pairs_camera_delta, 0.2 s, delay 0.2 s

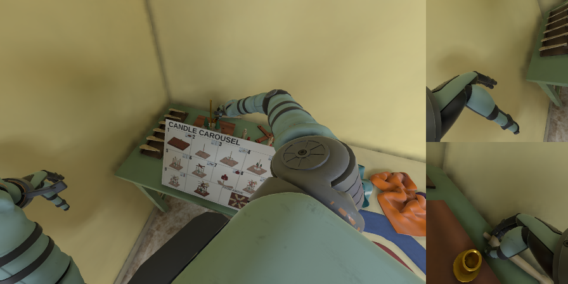R 35 -166 914, -29 50 81, -4 -86 52, 25, tips 13 20 105, 20 59 105, 6 58 105. L -407 134 381, -4 62 78, 66 61 -45, 81, tips 13 10 103, 18 -89 104, 3 -90 105. Base. Head -41 49. Camera 627, 4 -62 -78

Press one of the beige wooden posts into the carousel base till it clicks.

R: position x=-1 y=+2 z=+1 rotation rx=+0.1 ry=+0.0 rz=-0.1 grip=-24 thumb thumb_x=+0 thumb_y=+8 thumb_z=+0 index index_x=+0 index_y=-10 index_z=+0 middle middle_x=+0 middle_y=-8 middle_z=+0 | L: position x=+0 y=+0 z=+0 rotation rx=+0.1 ry=+0.0 rz=+0.0 | base forward=+0 left=+0 turn_left=+0.0
